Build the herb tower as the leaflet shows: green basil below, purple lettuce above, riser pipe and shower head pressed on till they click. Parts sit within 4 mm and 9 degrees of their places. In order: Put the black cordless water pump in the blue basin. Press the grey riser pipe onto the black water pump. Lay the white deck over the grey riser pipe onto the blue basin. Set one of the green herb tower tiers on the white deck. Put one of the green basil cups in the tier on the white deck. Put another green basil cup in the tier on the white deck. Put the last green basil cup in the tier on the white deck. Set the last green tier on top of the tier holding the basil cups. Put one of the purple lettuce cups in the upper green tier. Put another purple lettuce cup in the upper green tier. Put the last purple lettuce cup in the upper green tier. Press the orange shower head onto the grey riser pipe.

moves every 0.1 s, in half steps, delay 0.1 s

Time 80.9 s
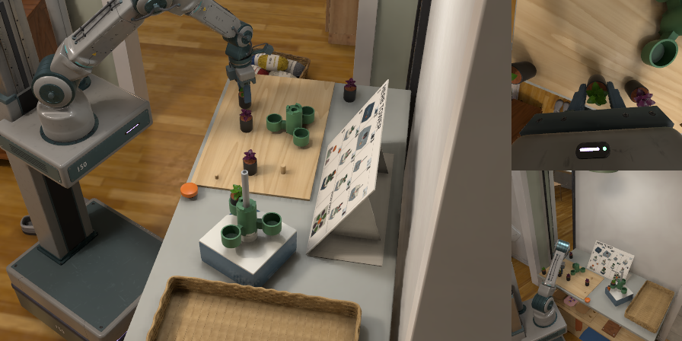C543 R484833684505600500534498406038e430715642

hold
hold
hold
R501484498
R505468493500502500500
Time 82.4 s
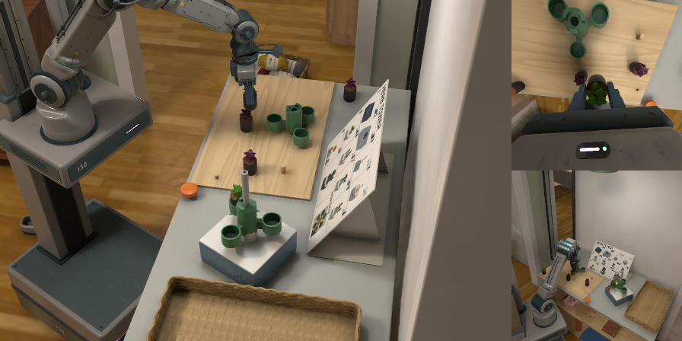C543 R489806645504600498497499400038e413702626

R515470395498532499500
R513472397500532500500
R516474397500532500500
R517474395499532502500
R517472395499532502500
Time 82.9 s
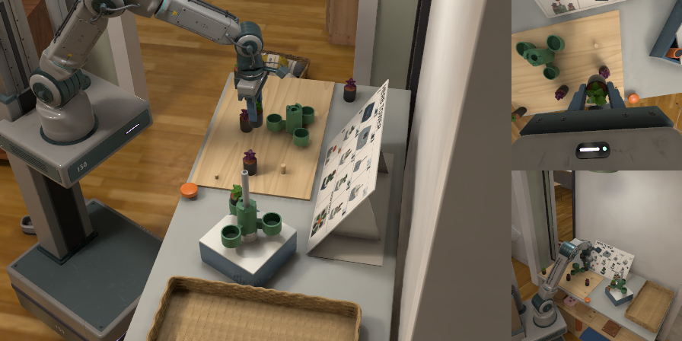C543 R492798617503600497467498406038e410702619

R517474395500532500500
R517476395500530500500
R519476396498530499500
R520478394498530499500e516528460
R520480394500528500500
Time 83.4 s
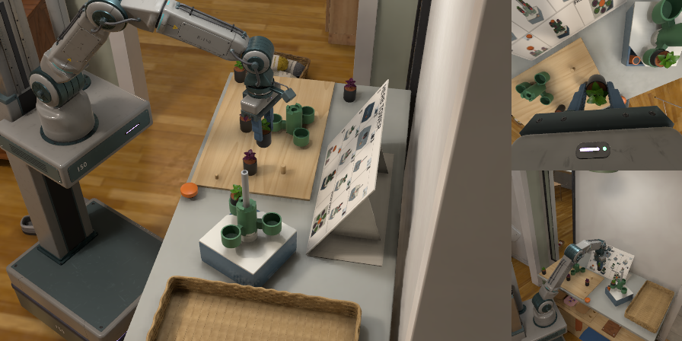C543 R497791589502600495442498419038e413706611

R520482392500526500500
R519484393500524500500
R516490394498522499500
R515498391498518499500
R513510394501510498500
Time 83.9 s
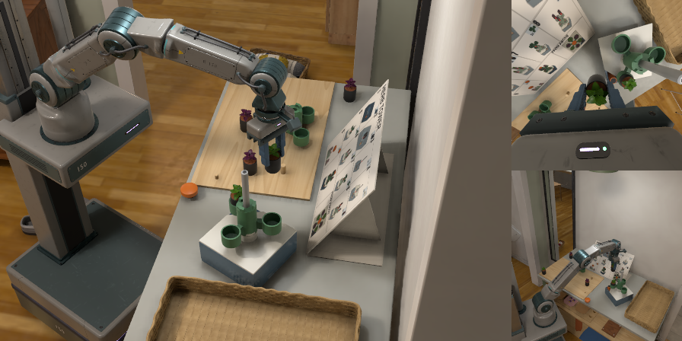C543 R502788560501600495425497434038e420718600

R506524397
R495544416
R487560442
R483552469
R486538485
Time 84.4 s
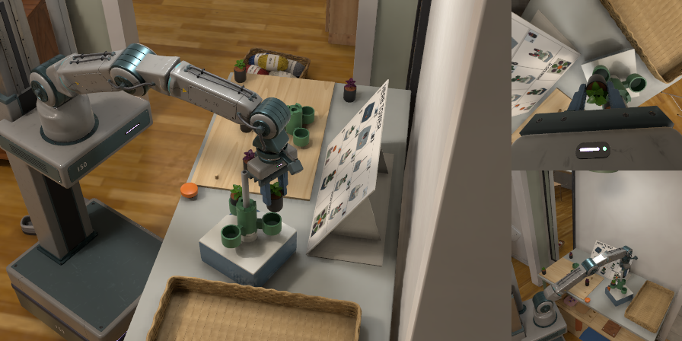C543 R501798539501600496423498436038e425735588

R493518495
hold
hold
hold
R499500502
hold
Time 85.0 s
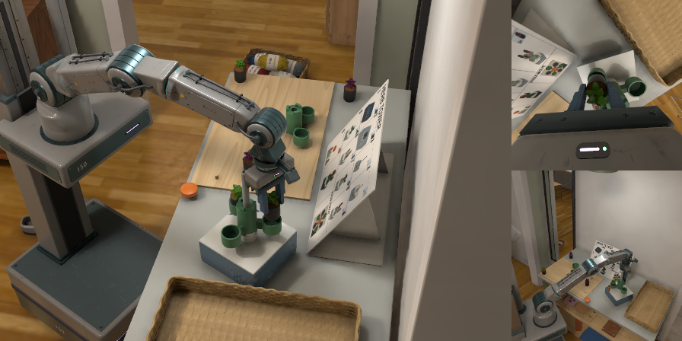C543 R500801538501600496423498436038e424735587

hold
R498508499
R498516499497502500500
R498520499
R500520500
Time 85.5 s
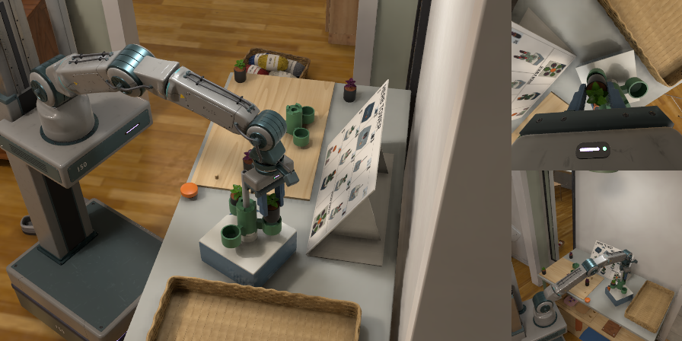C543 R500804538501600494423497437038e424735587

R500524500
R500526500
R499526502
R500522500
R500514500
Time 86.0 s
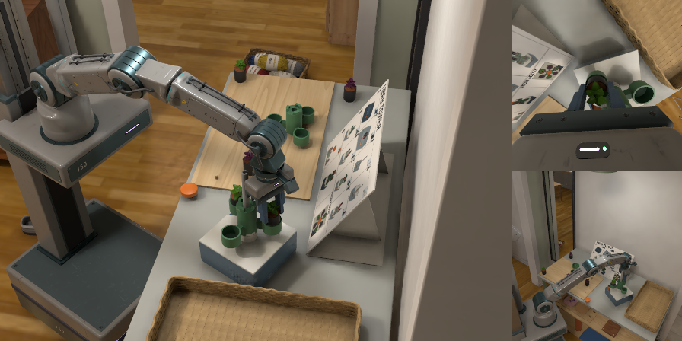C543 R499811538501600494423497437038e425736587

R500504500
hold
hold
R500500500500500500514
R500500500500500500512
hold
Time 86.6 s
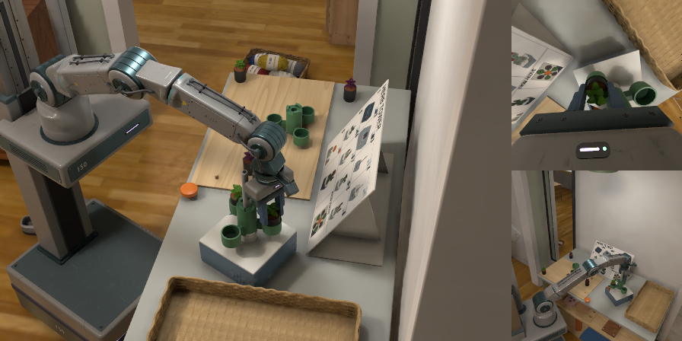C543 R499812538501600494423497437050e425736586

hold
R500498500
R500484500
R499466502
R502446504500498500500
R506436509500496500510
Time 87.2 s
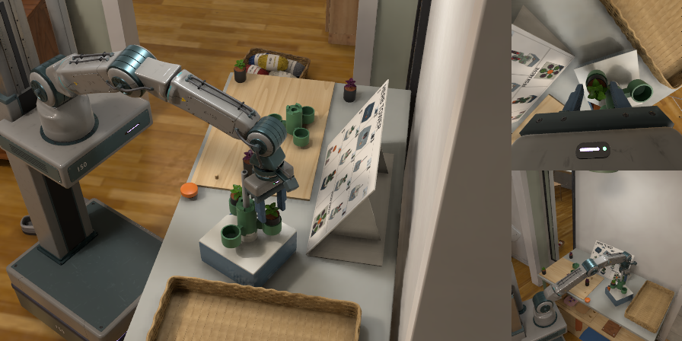C543 R499807538501600494423497437050e424735587

R515434520500490500500
R522436535498484499500
R523440558498476499500
R517444583497472498500
R508458601498468496500
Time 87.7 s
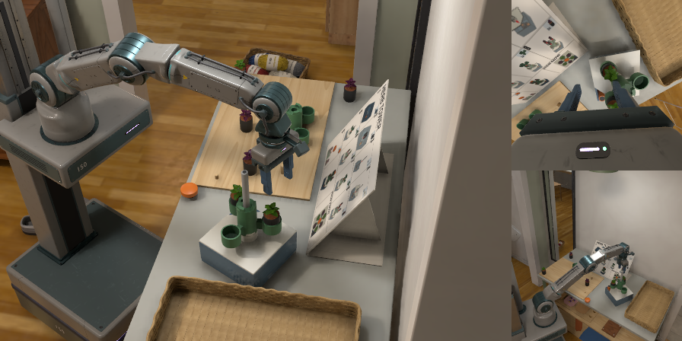C543 R504790548503600494433497426060e425730592

R498474611498466496500e461428538
R488490611500466497500
R485498612500464497500
R482502612498464496500
R482506612498462496500
